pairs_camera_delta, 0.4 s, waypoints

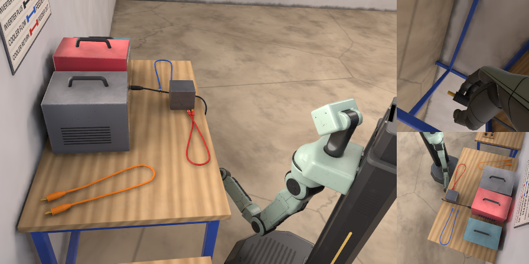R -38 159 1965, -22 -43 87, -97 6 -22, 34, tips 20 31 147, 30 85 150, 8 85 149, -13 48 79. Base. Camera 1725, 8 -79 -61

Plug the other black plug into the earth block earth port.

grip=-24 thumb thumb_x=+1 thumb_y=+18 thumb_z=-4 index index_x=+0 index_y=-12 index_z=-2 middle middle_x=+0 middle_y=-11 middle_z=-2 ring ring_x=+0 ring_y=+1 ring_z=-1 | base forward=+0 left=+0 turn_left=+0.0
